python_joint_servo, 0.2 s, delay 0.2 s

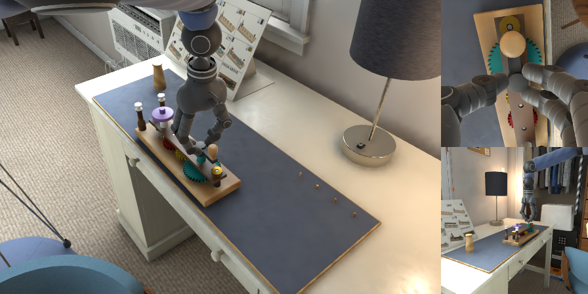R joints 114 50 -128 116 -66 7 -27, 659 -333 130, -4 2 -100, -100 1 4, 14, tips 0 -18 175, 15 18 177, -15 19 177. Torso joints 698. Base. Camera 402 -949 701, 33 67 -66, 89 -45 -1
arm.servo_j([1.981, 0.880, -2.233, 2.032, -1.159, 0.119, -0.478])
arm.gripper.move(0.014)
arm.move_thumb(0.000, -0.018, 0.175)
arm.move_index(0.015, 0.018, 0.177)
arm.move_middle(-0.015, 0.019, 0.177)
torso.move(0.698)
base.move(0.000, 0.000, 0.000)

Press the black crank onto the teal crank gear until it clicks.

arm.servo_j([1.950, 0.886, -2.208, 2.025, -1.168, 0.103, -0.484])
arm.gripper.move(0.000)
arm.move_thumb(0.000, -0.006, 0.170)
arm.move_index(0.015, 0.009, 0.174)
arm.move_middle(-0.015, 0.008, 0.173)
